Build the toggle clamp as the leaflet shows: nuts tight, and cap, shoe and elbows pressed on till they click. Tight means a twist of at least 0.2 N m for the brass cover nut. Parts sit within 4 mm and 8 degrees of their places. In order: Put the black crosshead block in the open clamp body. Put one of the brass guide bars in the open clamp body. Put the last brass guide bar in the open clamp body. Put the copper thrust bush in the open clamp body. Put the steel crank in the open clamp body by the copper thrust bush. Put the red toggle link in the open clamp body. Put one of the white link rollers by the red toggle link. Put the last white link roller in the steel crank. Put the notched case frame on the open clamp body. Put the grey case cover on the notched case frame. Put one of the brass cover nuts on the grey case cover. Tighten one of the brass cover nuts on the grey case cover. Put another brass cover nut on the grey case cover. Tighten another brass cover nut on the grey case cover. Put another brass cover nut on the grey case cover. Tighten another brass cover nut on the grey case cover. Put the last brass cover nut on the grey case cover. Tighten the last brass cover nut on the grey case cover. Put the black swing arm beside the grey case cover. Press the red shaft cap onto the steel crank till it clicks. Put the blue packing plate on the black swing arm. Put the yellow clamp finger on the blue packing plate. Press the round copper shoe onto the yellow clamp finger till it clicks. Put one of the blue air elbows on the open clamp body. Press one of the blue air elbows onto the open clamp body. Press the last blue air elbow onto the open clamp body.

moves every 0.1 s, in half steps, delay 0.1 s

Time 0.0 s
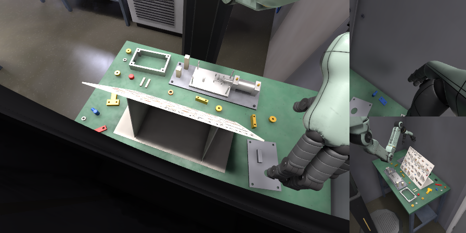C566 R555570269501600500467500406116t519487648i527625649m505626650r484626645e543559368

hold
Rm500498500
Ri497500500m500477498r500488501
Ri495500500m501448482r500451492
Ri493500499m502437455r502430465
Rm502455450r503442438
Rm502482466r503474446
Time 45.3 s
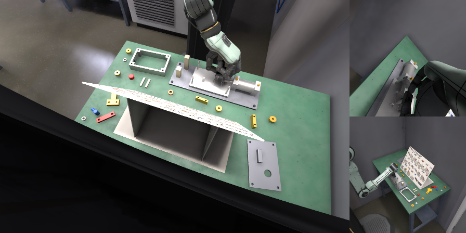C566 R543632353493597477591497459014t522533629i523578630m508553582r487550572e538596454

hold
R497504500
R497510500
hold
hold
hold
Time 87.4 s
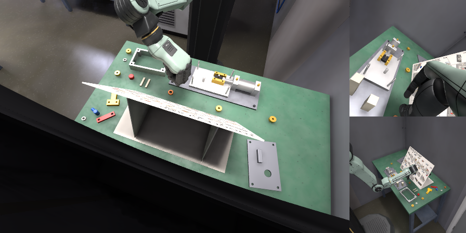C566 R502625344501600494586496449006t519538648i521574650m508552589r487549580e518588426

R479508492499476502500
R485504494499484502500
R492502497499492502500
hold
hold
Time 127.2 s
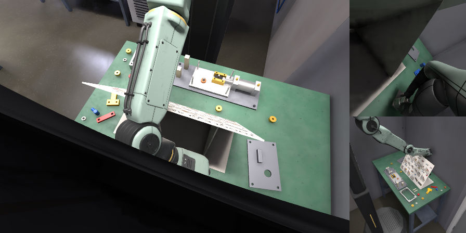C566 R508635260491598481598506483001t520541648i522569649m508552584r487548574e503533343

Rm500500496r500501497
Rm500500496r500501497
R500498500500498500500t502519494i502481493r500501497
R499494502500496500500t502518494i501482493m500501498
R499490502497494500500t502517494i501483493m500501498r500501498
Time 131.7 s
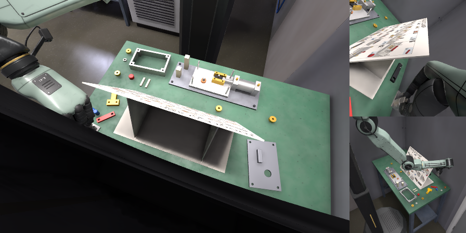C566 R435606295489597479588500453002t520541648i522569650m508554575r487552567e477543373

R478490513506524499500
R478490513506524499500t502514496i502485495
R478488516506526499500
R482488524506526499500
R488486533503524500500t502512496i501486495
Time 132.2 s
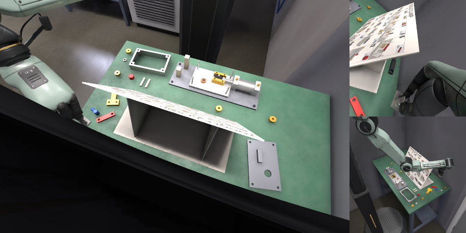C566 R428603300486598489572503431002t520541648i523570650m508554575r487552567e478545377

R494484545500524497500t502511497i501488496
R498482553499526494500t502510497i501489496
R500484557499526494500
R501486553498522496500t502510497
R502488544500518497500
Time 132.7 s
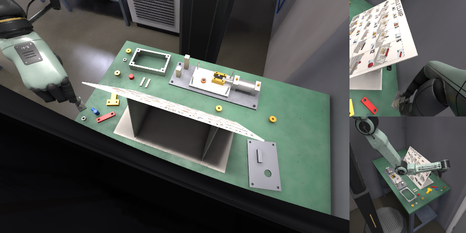C566 R427599311487599493555501417002t520541648i522570650m508554575r487552567e484552387

R500490533500514497500t502511497
R500494517500508497500t502512497i502488496
R498498506
hold
R500500500
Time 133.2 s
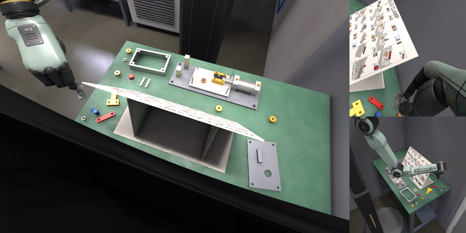C566 R427596320488599493543499410002t520541649i522569650m508554575r487552567e488555392

hold
Rt501510497i501489496 B498500500
B491500500
Ri501490497 B480500500
B469500500
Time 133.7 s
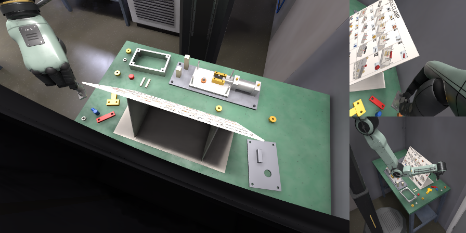C566 R427597321489599494543499410003t520540649i522569650m508554575r487552567e488555393

Rt502511497i502489497 B459500500
Rt502510497i502489496 B452500500
B447500500
Rt501508498i501491497 B445500500
Rt501510498i501490497 B444500500
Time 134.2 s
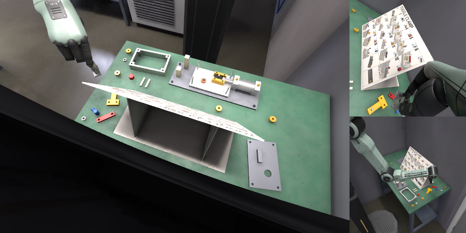C566 R434597341489599494543499410003t520541649i522569650m508554575r487552567e496555415

Rt502511497i502488496 B446500500
Ri502488496 B451500500
Rt502509497i502490496 B458500500
Rt501508498i501491497 B466500500
Rt501508498 B476500500
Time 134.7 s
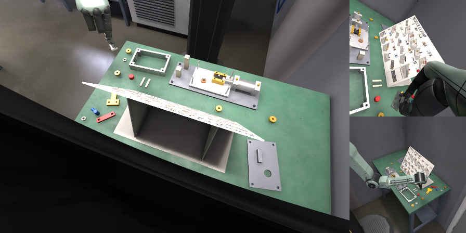C566 R445596371488599493543499410003t520541649i522569650m508554575r487552567e506555442

Rt501512496i502488496 B487500500
Rt501513496i502487496
hold
hold
Rt502512497
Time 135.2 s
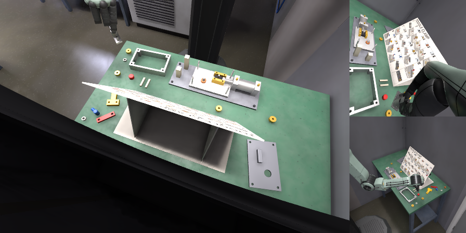C566 R447596377488599493543499410002t520541648i522570650m508554575r487552567e508555448

Rt502511497i502488496
Rt502510497
Rt502509497i502489496
Rt501509498i501490497
Rt501509498
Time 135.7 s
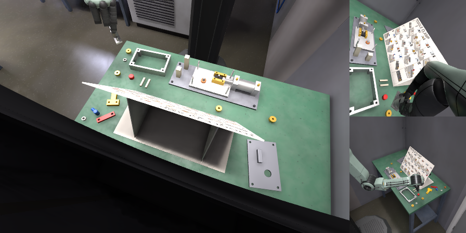C566 R447596377488599494543499410003t520541649i522570650m508554575r487552567e508555448

Rt501512497i502489496
R506498499500498500500t501510497i502489496
R514500498500494503500t501508498i501491497
R528504493500486503500
R546506489502478504500
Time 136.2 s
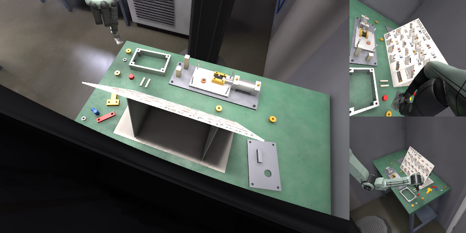C566 R447597376488599493545499410003t520540649i522569650m508554575r487552567e509555448

R557506487502472507500
R565506486502468507500
R568506486502466507500
R565506486502468507500
R565508486502468507500
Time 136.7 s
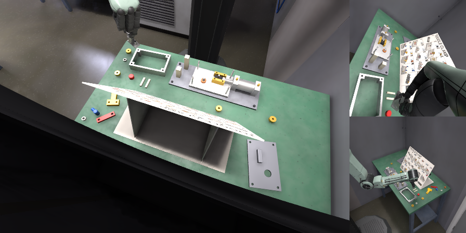C566 R463599373484598492568505426003t520540649i521569650m508554575r487552567e515557447

R568508486502466507500
R566508485502466504500
R564508485502468504500
R561512485502468504500
R559514481500466503500
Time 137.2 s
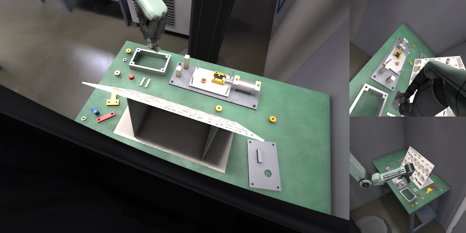C566 R481601368480597488587512451003t520540649i521569650m508554575r487552567e521558446

R559516481500466500500
R557516480500466500500
R557516480500466500500
R557516480500464500500
R558518483499464502500
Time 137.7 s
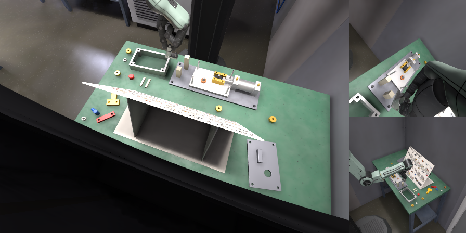C566 R497606362483597482597514482003t520540649i521569650m508554575r487552567e525558443

R556516482499466502500
R552516484500466500500
R546514485501466498500
R541514485501468498500
R538514486501468496500
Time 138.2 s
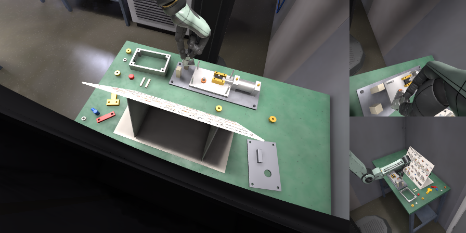C566 R511610358488597478598515513003t520540649i521569650m508554575r487552567e527557437

R534514488501466496500
R533514490502466497500
R531514488502466497500
R530516490501466496500
R524514491502468494500
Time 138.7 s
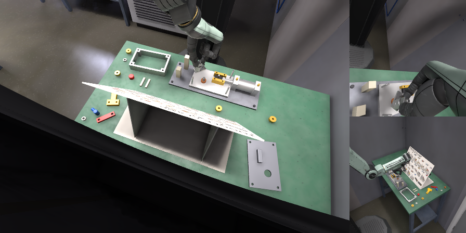C566 R522615353499597477588512547003t520540649i521569650m508554575r487552567e528554428

R518514493504468495500
R512514494505468496500
R506514495506468495500
R504512495508468493500
R502510497506470495500
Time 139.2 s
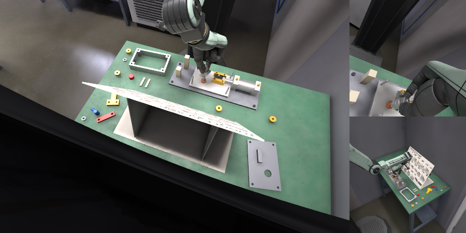C566 R527620351511598482569506572003t520540649i521569650m508554575r487552567e528548417

R504508498505476496500
R503506500502484497500
R500502500501492498500
hold
hold
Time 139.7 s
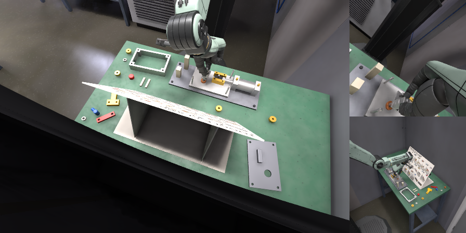C566 R529622351517598489554500584003t520540649i521569650m508554575r487552567e527542409

hold
hold
hold
R500502500501496498500
R499506502501492498500
R499508502504492498500
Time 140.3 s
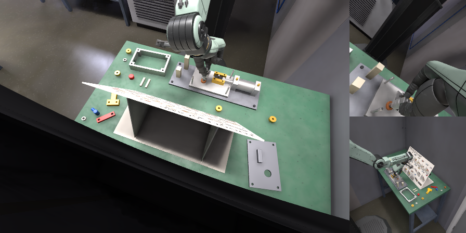C566 R528623351518598490552499585003t520540649i521569650m508554575r487552567e527541408

R500506500504494498500
R500502500501496498500
hold
hold
hold
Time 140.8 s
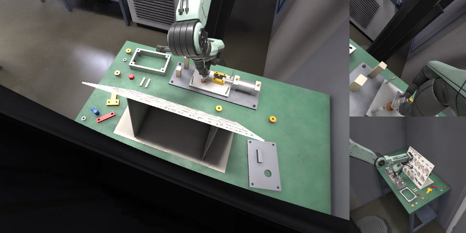C566 R529624351520598493548497588003t520540649i521569650m508554575r487552567e527539405

hold
R498498499
R497500498
hold
R500500500
R502502501
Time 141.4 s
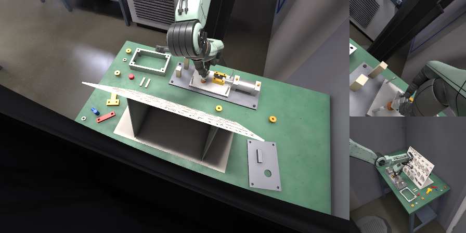C566 R528624351520598492548497588003t520540649i521569650m508554575r487552567e526538404

hold
R500502500
R499504502
hold
R500500500
